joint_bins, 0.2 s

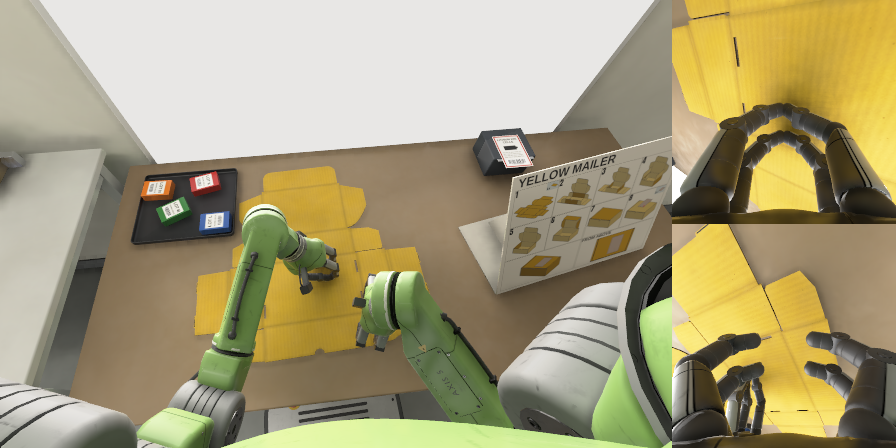R joints -31 -53 39 124 133 123 6, 267 -109 803, 19 3 -98, -93 34 -17, 44, tips 18 -30 131, 18 30 131, -18 30 131, -18 -30 130. L joints -21 -11 21 97 64 -119 -23, 394 -28 758, 0 -42 -91, -1 91 -42, 0, tips 19 3 145, 18 -6 146, -18 -5 146, -18 5 146. Torso joints 669. Base. Camera 97 -10 1499, 49 -7 -87, -13 -99 0

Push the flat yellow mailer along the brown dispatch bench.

80 133 125 123 116 126 148 89 128 128 128 128 128 128 128 128 128 128 128 128 128 128 126 127 126 131 125 0 128 128 128 128 128 128 128 128 128 128 128 128 128 128 128 128
